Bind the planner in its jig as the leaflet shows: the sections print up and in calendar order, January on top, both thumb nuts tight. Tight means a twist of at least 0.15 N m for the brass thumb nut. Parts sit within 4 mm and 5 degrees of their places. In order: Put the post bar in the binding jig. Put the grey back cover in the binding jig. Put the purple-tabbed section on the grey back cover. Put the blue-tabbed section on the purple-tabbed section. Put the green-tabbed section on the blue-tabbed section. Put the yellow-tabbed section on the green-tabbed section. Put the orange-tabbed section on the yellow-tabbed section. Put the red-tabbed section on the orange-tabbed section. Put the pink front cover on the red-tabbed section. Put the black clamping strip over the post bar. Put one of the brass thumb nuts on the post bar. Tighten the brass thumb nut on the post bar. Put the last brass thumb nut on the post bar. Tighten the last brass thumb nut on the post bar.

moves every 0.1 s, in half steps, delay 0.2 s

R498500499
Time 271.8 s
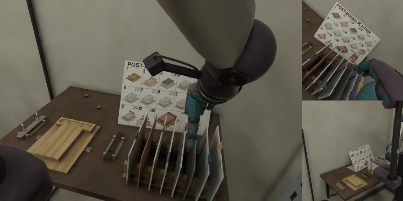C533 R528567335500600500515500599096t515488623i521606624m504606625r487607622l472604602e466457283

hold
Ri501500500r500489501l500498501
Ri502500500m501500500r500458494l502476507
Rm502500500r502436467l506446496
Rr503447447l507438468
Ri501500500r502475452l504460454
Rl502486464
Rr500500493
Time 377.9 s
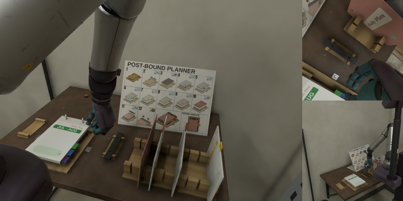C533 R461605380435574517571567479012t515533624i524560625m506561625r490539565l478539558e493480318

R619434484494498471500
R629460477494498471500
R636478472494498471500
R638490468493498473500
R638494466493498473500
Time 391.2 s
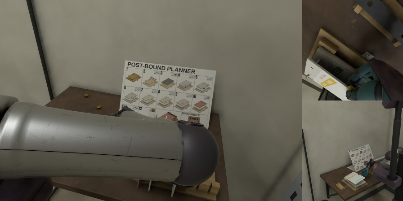C533 R439626388403500522498600494000t514539624i523554625m507553625r490543556l478542551e519556304

R498500499492500464500m499488495
R496500498492500459500
R496500498490500458500
R496500500490500458500t502523490m497486493
R496502500489500456500
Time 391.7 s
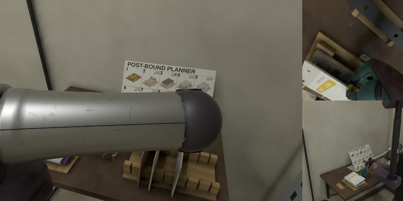C533 R438628388405521522519598489000t515540624i523553625m508554626r490543556l478542551e518540314

R494502499488500453500e434366611
R494502499489500451500i499492497m503489494
R494500499489500451500
R496498500492500464500
Rt503516493i498493497m500489494
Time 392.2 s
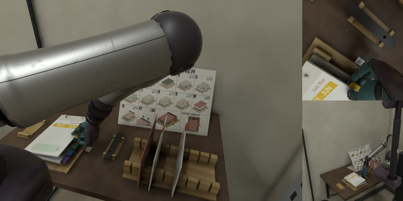C533 R438630388416551519548586482000t513541623i524554625m505555627r490543556l478542551e507516334

R502496496t500505498i499497499m499496498
R508496493t499498500i499500500m499501500
R519494482t499497500i499502500m498503500
R530494472t500495500i500504499m498505499
R541492464t500497500
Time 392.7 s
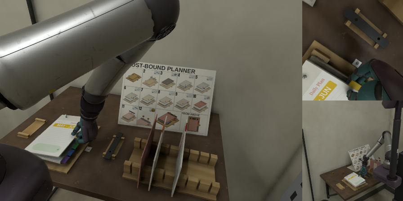C533 R439629387421558518555581480004t512538623i524557626m504557627r490543556l478542551e501509338

R548486462499500497500t500498500m499503500
R555458466498498486500i500501500
R563424472496498474500
R564396481494496464500t501499500m502500499r500500503l500500503
R563382487492498459500t502498501r500499504l501498505e430366461
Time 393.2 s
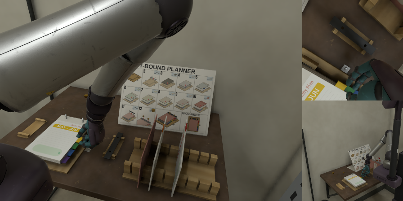C533 R449624381424563517560578480010t513536623i524560625m503561627r490543556l478542551e503502330

R564378494492498459500m502499499r501496505l500499503e424376459
R567378498491498461500i499500500m502500499r500498505l501498505
R578386498492498459500r500500504
R588396496491496456500r500501503
R600416488491496456500r500500502
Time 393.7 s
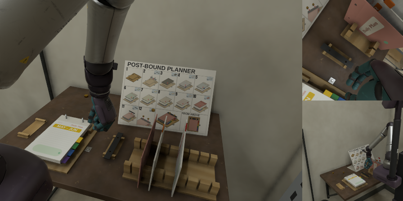C533 R463602380443582512578558477012t514534624i524560625m506561625r490540563l478539558e490478322

R611436482491496456500r500500502l500500501
R623460477491498456500r500500502
R629478473493498457500r500500501
R630490469492498459500
R631496467492498459500
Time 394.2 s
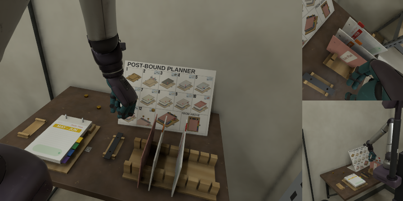C533 R488591376472596506593529476012t514534624i523560625m506561625r490541566l478539559e481469317

R631500467492498459500
R627506468492498459500
R607526472494498464500
R582544480495498472500
R548544487
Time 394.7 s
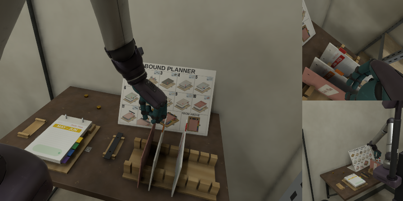C533 R511592371495600500597505477012t514534624i523560625m506561625r490541566l478539559e481470319

hold
R507512494500500496500
hold
hold
hold
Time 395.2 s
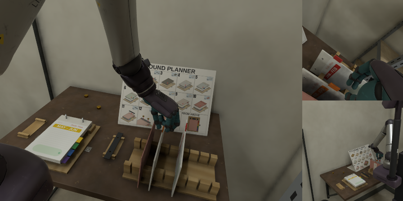C533 R518597369502600499597498477012t514534624i523560625m506561625r490541566l478539559e484474323

R498530499
R496558498
R496568498500502500500
R496554498
R498534499
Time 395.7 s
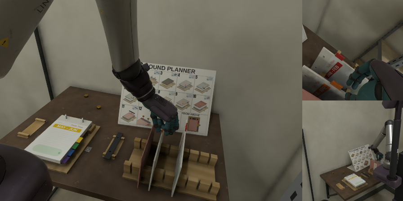C533 R518604369502600499597497477012t514534624i523560625m506561625r490541566l478539559e486478326

R498518499
hold
hold
hold
R499500497t501505500i500496500m500495500
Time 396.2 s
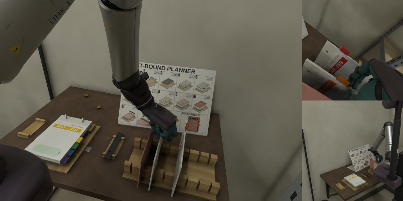C533 R517608369503600499597497477012t514534624i523560625m506561625r490541566l478539559e488481329

hold
Ri500496500
Ri500496500m500495500
Rt500499500i500496500m500495500
Ri500496500m500495500
Rt500502499i500498500m500499499
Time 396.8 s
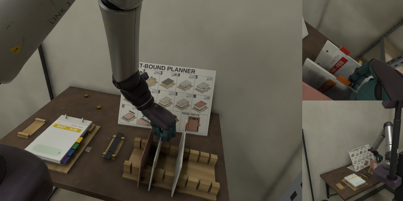C533 R517609369502600499597497477003t515537625i523555625m506555625r490541566l478539559e488481329

Rt501512496i499497498m500497498r500500499l501500499
Rt502521492i498494497m499494496r500500497l501500497
Rt503525489i498490495m499490494
Rt503523490m499489494r500500497
Rt503522491r500500497l501500498
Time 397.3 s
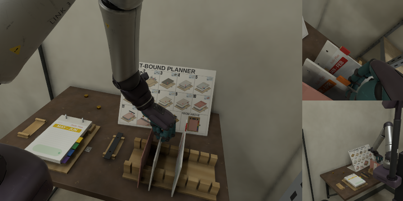C533 R517609369502600499597497477000t515539624i523553625m506553625r490541564l479539557e488481329

Rl501501498
Rr500500497l501501498
Rr500500497l500500498
hold
Rr500501497l500500498
R500496500
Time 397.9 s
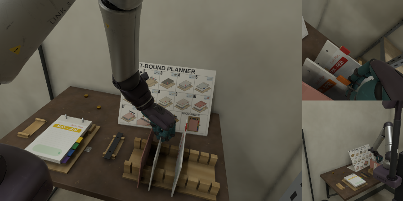C533 R517609369502600499597497477000t515539624i524553625m507553625r490540559l479540553e488481329

hold
Rr499501499l500501499
R499498497
hold
Rr500501499l500501499
R499482497
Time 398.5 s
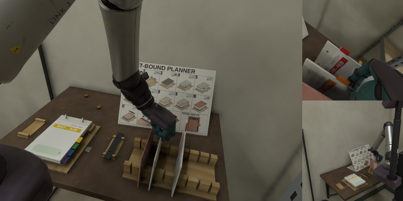C533 R517608369502600499597497477000t516539624i524553625m507553625r490542557l478541552e488481329

R502450496
R503412497
R503380497
R503360497
R503350497e436424418
R504346495
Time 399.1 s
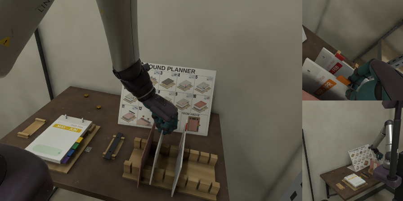C533 R518596369503600499597497477000t516539624i524553625m507553625r490542556l478542551e481471321

R504344495
R492358499500500504500
R472384505502500514500
R447422511505500527500
R423462515509500539500
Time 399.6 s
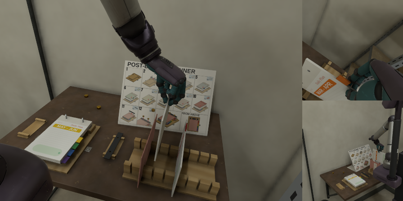C533 R519567369502600499597498476000t516539624i524553625m507553625r490542556l478542551e468459307

R407492521510500546500
R397510524511500549500
R394518525512500551500
R393522524512500551500
R393524522511502553500
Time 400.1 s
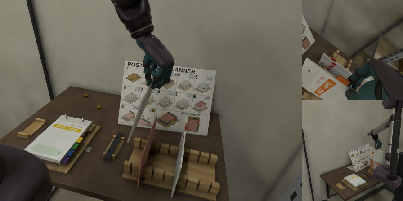C533 R502561373476597505594524477000t516539624i524553625m507553625r490542556l478542551e465457302

R393526524511502553500e545518494
R395530523511502553500e568530491
R398536522511500553500e594546488
R403544520511500553500e616566487
R408552518511502553500e631586487
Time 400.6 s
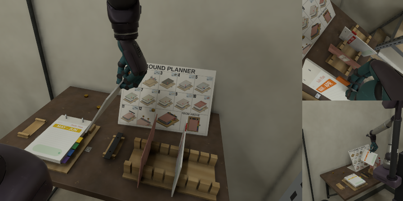C533 R480566378445583512580556479000t516539624i524553625m507553625r490542556l478542551e474461301

R413562518511502553500e640608491
R418570516512502551500e643632495
R421580515512502551500e641656498
R425588514512502551500e630674500
R427594515514502552500e609678508
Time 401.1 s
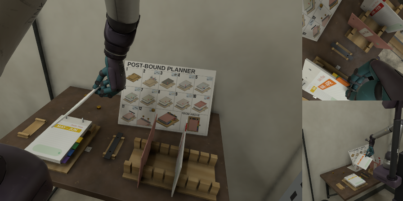C533 R462576383420558518556582484000t516539624i524553625m507553625r490542556l478542551e500482300

R428598513514502552500e585674512
R431600512512502551500
R431604512512500551500
R438604511509500548500
R446604508508500541500
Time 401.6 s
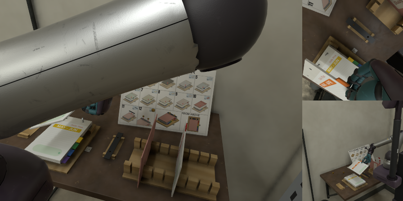C533 R448594386406525522524597491000t516539624i524553624m507553625r490542556l478542551e518516302

R461600504506502529500
R473598501t503523490r500501500e499606513
R485580500
R492550499
hold
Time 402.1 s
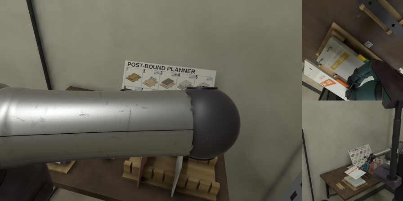C533 R439614388403502523501600496000t516539624i524553624m507553625r490543556l478542551e520543304

hold
hold
hold
R496514498
R495526498
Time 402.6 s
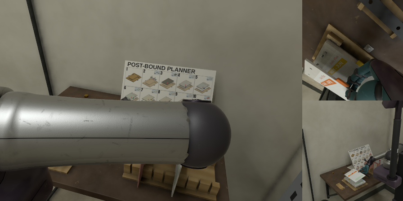C533 R439617388403502523501600496000t516539624i524553624m507553625r490543556l478542551e520545304

R495530498
R497522497
R499514497
R501510498
R501508498
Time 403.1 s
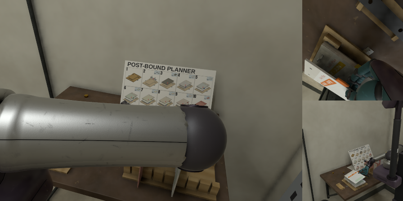C533 R438622388403502523501600496000t516539624i524553624m507553625r490543556l478542551e520549305

R501506498
R499506497
R497506497
R497506497
R495506498499500497500
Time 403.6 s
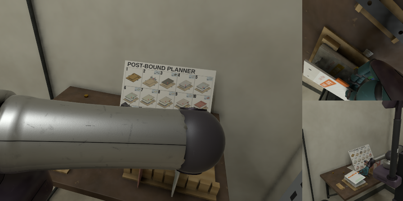C533 R438624388403502523501600496000t516539624i524552624m507553625r490543556l478542551e519550305

R491506496498502486500
R489506495495504473500
R496506498492498464500
R503506503490494458500
R502508501489496456500e466374594
